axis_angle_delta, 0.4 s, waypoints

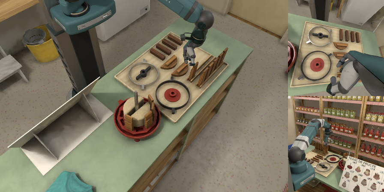R 661 226 202, 45 -35 -82, -72 41 -57, 22, tips 17 21 106, 17 73 108, 6 43 74. Base. Camera 1064 -397 992, -43 36 -83, 65 76 0

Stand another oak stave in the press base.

position: -1.5 7.2 -1.3; rotation: 0.02 0.16 0.99 32.4; gripper: 2.2; thumb: 0.0 0.0 0.0; index: 0.0 0.0 0.0; middle: 0.0 0.0 0.0
base: 0.0 0.0 0.0
